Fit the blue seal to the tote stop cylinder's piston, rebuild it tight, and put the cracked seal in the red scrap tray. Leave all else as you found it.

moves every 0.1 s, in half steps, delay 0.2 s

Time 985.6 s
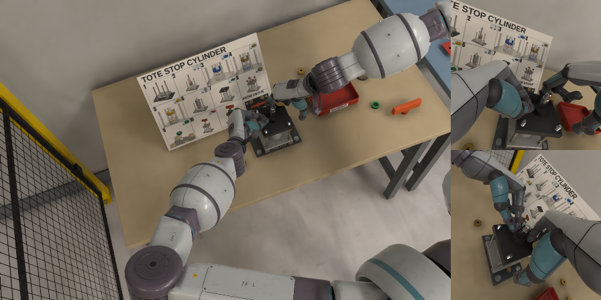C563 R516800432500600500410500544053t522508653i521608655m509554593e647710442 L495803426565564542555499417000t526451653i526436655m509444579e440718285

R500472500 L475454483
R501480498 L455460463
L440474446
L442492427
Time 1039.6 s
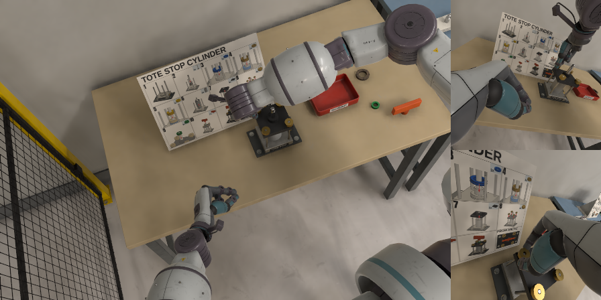C563 R492800435500600500544501590009t522537653i524579654m509556578e588714426 L470803362564564542555499417000t521450653i526436655m509444579e449711220

R499500502t500503499i500498499
Rt500499500i500501500
R499500502
R485500509i500501500
R470500513t501500500i500501500
R463504500t501498500i500503500
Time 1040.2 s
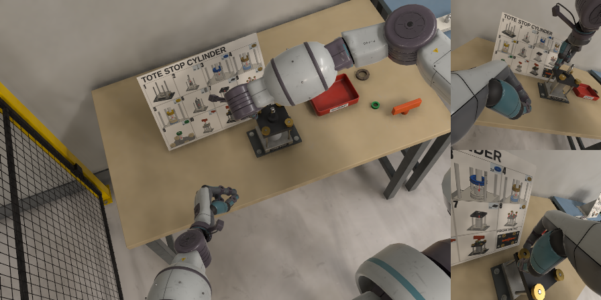C563 R491800435500600500544501590013t521534653i524580654m509556578e588714425 L470803362564564542555499417000t521450653i526436655m509444579e449711220

R468504482t500493500i499507500m500499504
R492502468t499490500i498510500m500499507e484498491
R518500462t499489500i498512500m500500507e507492505
R529500458t500489500i499512500m500500508e516490509
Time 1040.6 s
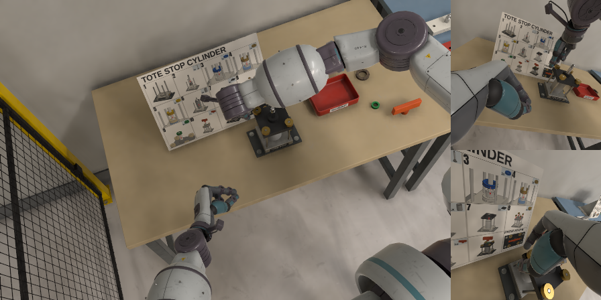C563 R485801434500600499544501590019t522530653i523585654m509555581e582715422 L470804362564564542555499417000t521450653i526436655m509444579e449711220

R529502452t500489500i498510500m500500507
R512500442t500489500i498506500m500500506
R493502440t500489500i499505500
R469500461
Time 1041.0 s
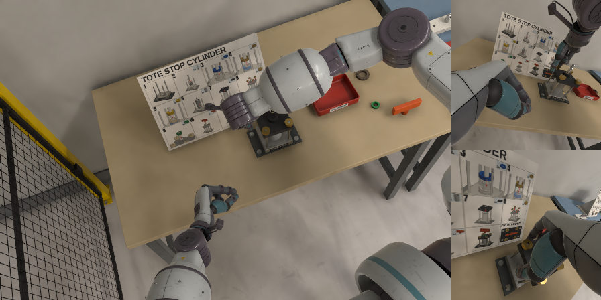C563 R491801424499600500544500590047t521515653i521610654m509555591e585714424 L471803362564564542555499417000t521450653i526436655m509444579e449711220

R456500490i501499500
R456502516i502497500
R463502536500498500500i502501500e480498485
R484504548i502505500
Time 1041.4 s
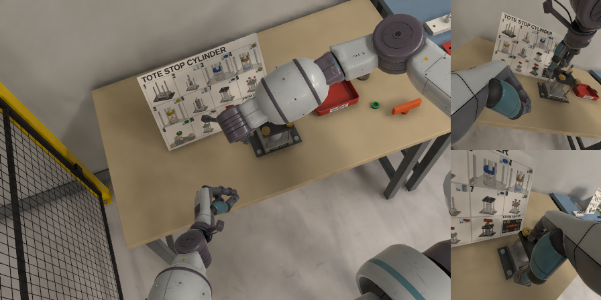C563 R483800419500600500545500589052t521508653i520606654m509555593e578716419 L470803361564564542555499417000t521450653i526436655m509444579e449711220

R505502550i502507500
R529500534i500509500
R544498510i499506499
R539498484i499501500
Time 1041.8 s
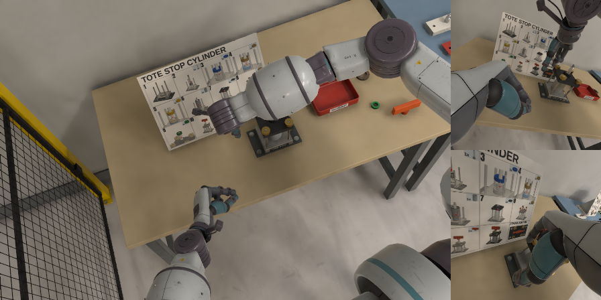C563 R482801427501600500545500589054t522508653i523609655m509555593e579716420 L470804362564564542555499417000t521450653i526436655m509444579e449711220

R528498471i499498500e515492511
R511500459i499496500e500492500
R495500456i499493500
R474500469i500492501
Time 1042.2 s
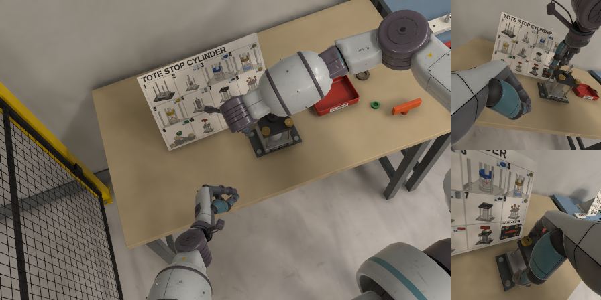C563 R490801423500600500545500589057t521508653i521615654m509555593e584714423 L470803362564564542555499417000t521450653i526436655m509444579e449711220

R460502492i501491501
R457502514i502493501
R458502537i502497500
R478504547i502503500e495498496
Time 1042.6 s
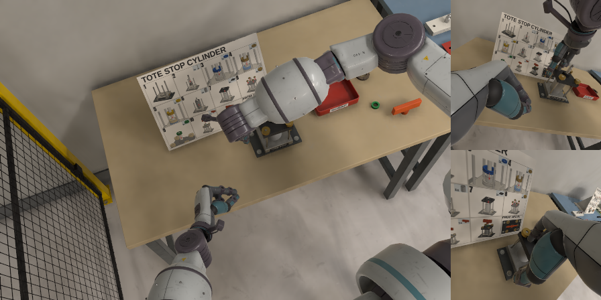C563 R486800419500600500546500589051t521507653i520605655m509555593e578716419 L471803361564564542555499417000t521450653i526436655m509444579e449711220

R501504548i501506500
R526498531i500507500
R541498506i500506500
R539498484i499504500
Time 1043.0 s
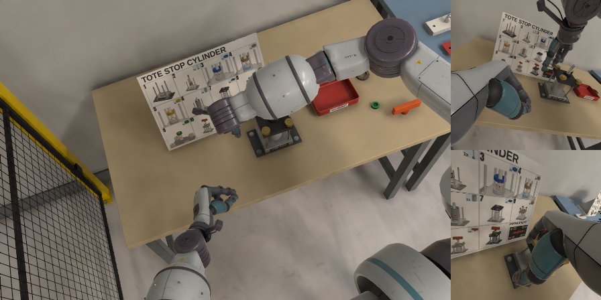C563 R482801428501600500545500589052t522508653i522605655m509555593e579716420 L470803362564564542555499417000t521450653i526436655m509444579e449711220

R530500469i498500500
R514500458i498496500e500494500
R495500455i498494500e485492489
R475498468i499492500e471500481
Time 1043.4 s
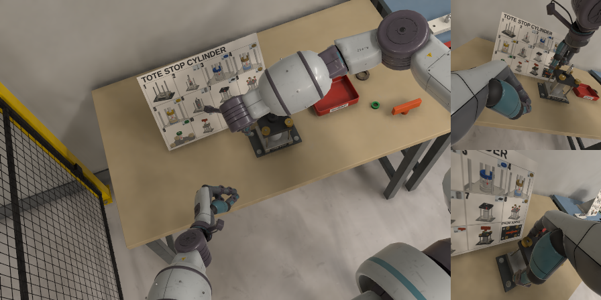C563 R490801424500600500545500590056t521508653i522615654m509555593e584715423 L470803362564564542555499417000t521450653i526436655m509444579e449711220

R458500491i501492501
R457502514i502494501
R459502535
R478504547
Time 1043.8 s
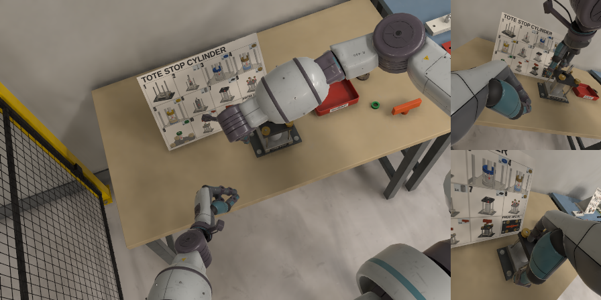C563 R486800419500600500546500589052t521507653i520605655m509555593e578716419 L471803361564564542555499417000t521450653i526436655m509444579e449711220

R501502548i501506500
R529498530i500508500
R545498506i500508499e537486525
R542500483i498506499
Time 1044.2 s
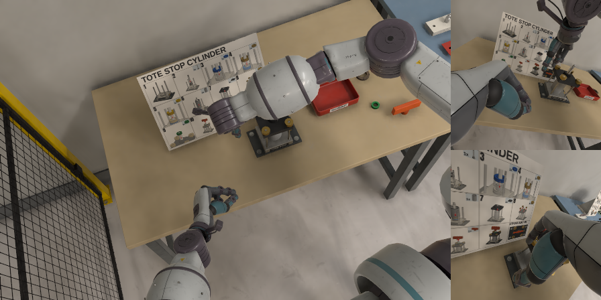C563 R482801427501600500545500589051t521508653i522604655m509555593e580716420 L470804362564564542555499417000t521450653i526436655m509444579e449711220

R527498466
R508498456i498497500
R492500453i499495500
R469502470i500493501
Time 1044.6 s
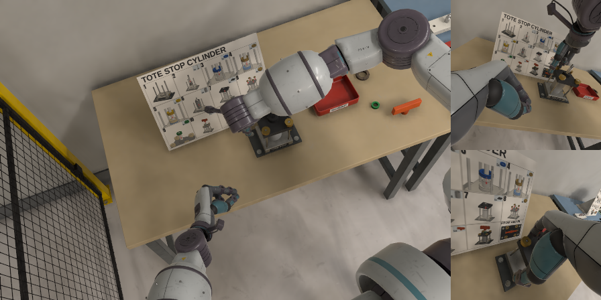C563 R490800423499600500545500589056t521508653i521615654m509555593e584714423 L470803362564564542555499417000t521450653i526436655m509444579e449711220

R453500498i501493501
R456500521i502497501e470500479
R469504537
R489502547i501504500
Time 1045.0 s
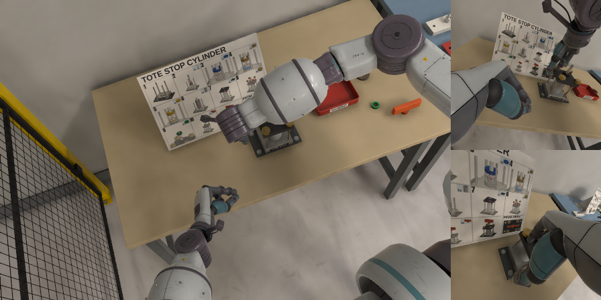C563 R484800419500600500545500589051t521507653i520604655m509555593e577716419 L470803361564564542555499417000t521450653i526436655m509444579e449711220

R508502547i500506500
R531498529i500509500
R542500503i499507499
R539500480e527490518
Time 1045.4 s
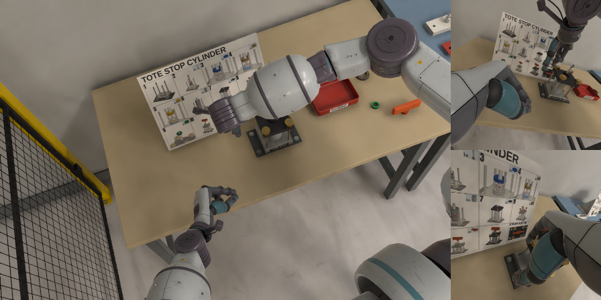C563 R482801428500600500545500589052t522508653i522607655m509555593e580716421 L470803362564564542555499417000t521450653i526436655m509444579e449711220

R527500466e514490508
R508498456i499497500e497492497
R492498453i499495501e483498488
R471502472i500494501
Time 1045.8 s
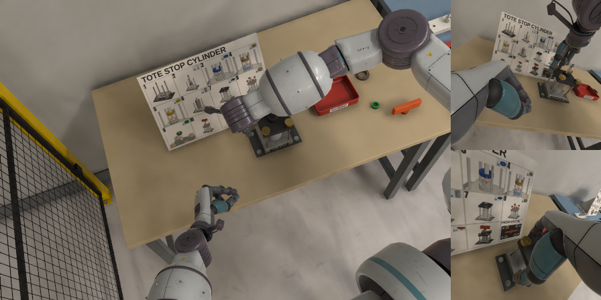C563 R490800422499600500545500589056t521508653i521615654m509555593e584714423 L470803362564564542555499417000t521450653i526436655m509444579e449711220

R455500498i501493501
R456500521i502497500
R468502539i502502500
R489502547i501504500
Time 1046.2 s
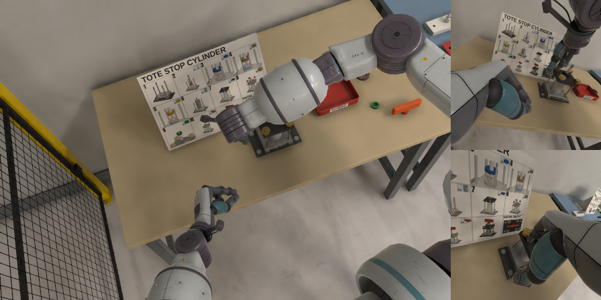C563 R484800419500600500545500589052t521507653i520605655m509555593e577715419 L470803362564564542555499417000t521450653i526436655m509444579e449711220

R507500549i501507500
R531500529e526492520
R543500501i499503500e534488523
R538498477i499500500e527492518
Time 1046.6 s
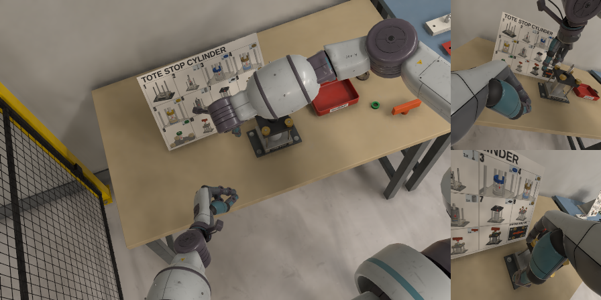C563 R482801428500600500545500589053t522508653i522608655m509555593e580716420 L470803362564564542555499417000t521450653i526436655m509444579e449711220

R526498465e516494509
R508502456i499495500e496500498
R492500453i499492500e483500488
R471502470i501491500
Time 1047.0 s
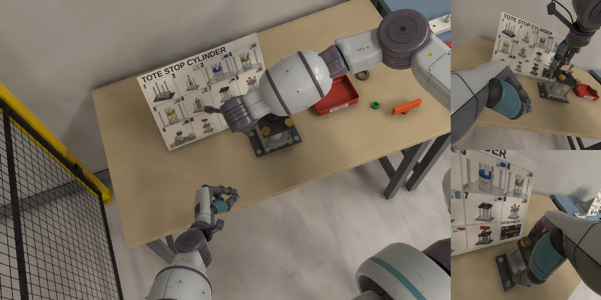C563 R490800423499600500545500589056t521508653i520614654m509555593e584714423 L470803362564564542555499417000t521450653i526436655m509444579e449711220

R453498497
R459504520
R466502538i502501501
R485502550i501503501
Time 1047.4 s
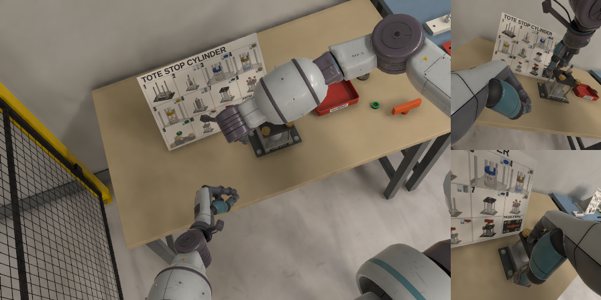C563 R484800419500600500545500589052t521507653i521605654m509555593e577716419 L470803361564564542555499417000t521450653i526436655m509444579e449711220

R499498554i500506501
R507496535e512490507
R503498512i500502500e503494503
Re500496500
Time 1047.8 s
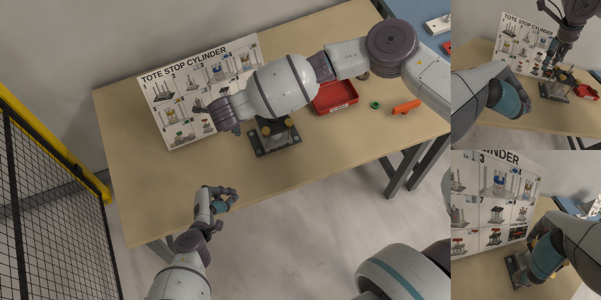C563 R481800429501600499545500589053t521508653i522607655m509555593e578716419 L470803362564564542555499417000t521450653i526436655m509444579e449711220

Ri500500499
hold
R505502498
R525502493
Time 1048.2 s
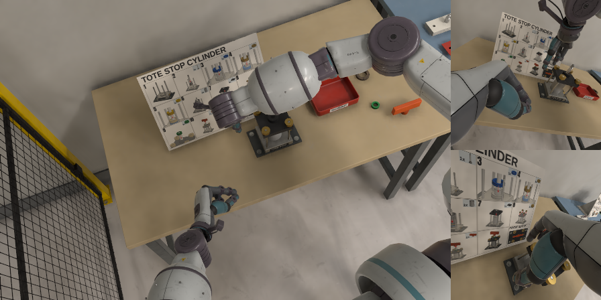C563 R481800429500600500545500589053t521508653i522608655m509555593e578715419 L470803362564564542555499417000t521450653i526436655m509444579e449711220

R544502484
R543502475
R530502465i497498500
R511502455i498495501
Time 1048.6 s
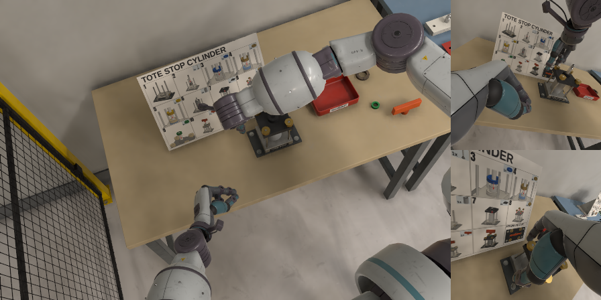C563 R488801427500600500544500590055t521508653i523613654m509555593e584715423 L470803362564564542555499417000t521450653i526436655m509444579e449711220

R493500451i499493501e483498488
R469500470i501492501e469502480
R454500500e464504476
R459504520i501500500e472504479
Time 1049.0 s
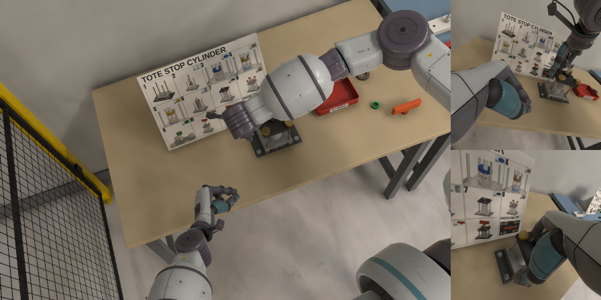C563 R489801419500600500545500590053t521508653i520608655m509555593e581715421 L470803362564564542555499417000t521450653i526436655m509444579e449711220

R472500536i501503500
R491500546i501505500
R510502548i500506500
R531500529i499508499
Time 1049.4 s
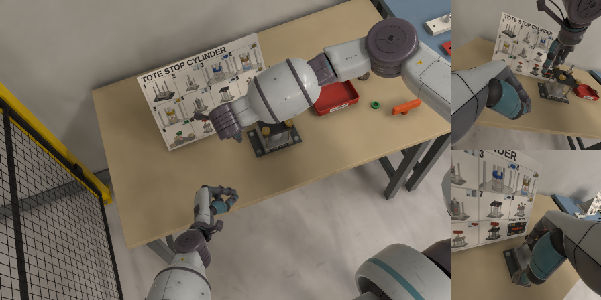C563 R481801424500600500545500589050t521508653i522602655m509555593e577716418 L470804362564564542555499417000t521450653i526436655m509444579e449711220

R545500502i499505499
R540500478i499503499
R527500466e513494510
R508498456500500500500i499497500e496492498
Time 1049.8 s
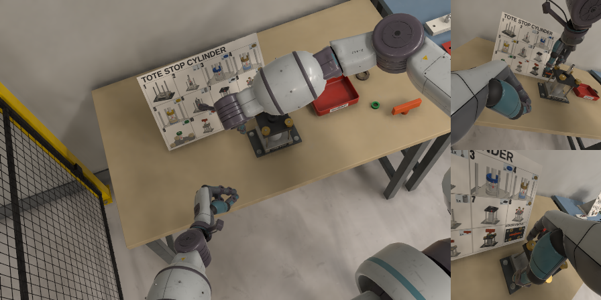C563 R488801428500600500545500589055t521508653i522612654m509555593e584715423 L470803362564564542555499417000t521450653i526436655m509444579e449711220

R492500453i500495501
R471498472i501493501
R457502499i502494501
R458500521i502497501
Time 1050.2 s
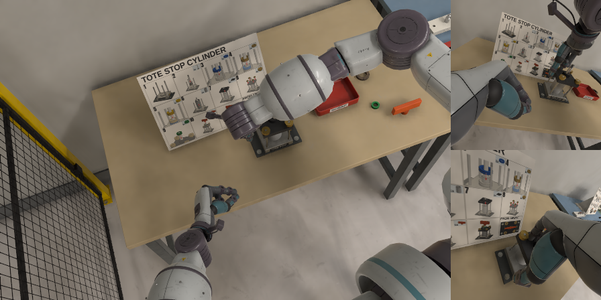C563 R488801419500600500545500590054t521507653i520609654m509555593e581715421 L470803362564564542555499417000t521450653i526436655m509444579e449711220

R469502537
R486502548i501505500e496500498
R501498555i500507500e508494506
R507496540i500508499
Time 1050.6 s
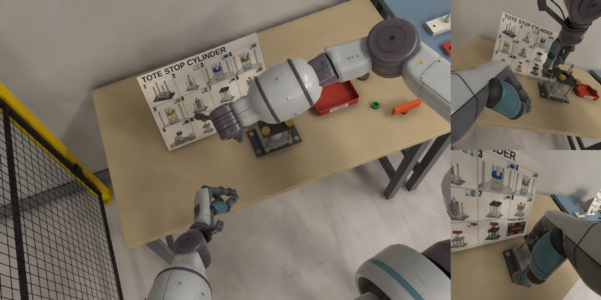C563 R481801423500600500545500590050t521507653i522602655m509555593e577716419 L470803362564564542555499417000t521450653i526436655m509444579e449711220

Ri500502500
hold
Ri499499500
hold
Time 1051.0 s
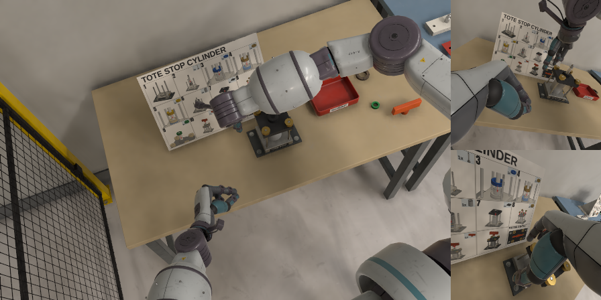C563 R482801430500600500544500590053t521508653i522609655m509555593e579716420 L470803362564564542555499417000t521450653i526436655m509444579e449711220

hold
R500480500t500503500i500498500
R500462500500498500500t500507500i500495500
R502462501500488500500t500510500i500492500
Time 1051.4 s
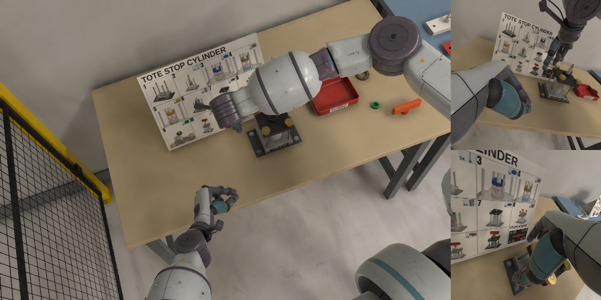C563 R482799429500600500544500590052t521508653i521608655m509555593e579715420 L470803362564564542555499417000t521450653i526436655m509444579e449711220

R506478502500476500500t500511500i500490500
R510490507500468500500t500510500i500489500e533478520
R516494509500466500500t500499500i500499500e538478523
R516498509500466500500t500503500i500496500m500500499e546480524
